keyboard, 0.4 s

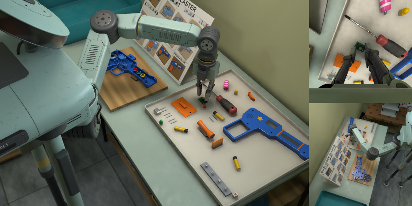R 164 956 1006, 0 100 0, 88 0 -48, 24. Base. Camera 1004, -2 71 71, 100 3 0

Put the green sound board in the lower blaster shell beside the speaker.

> f16
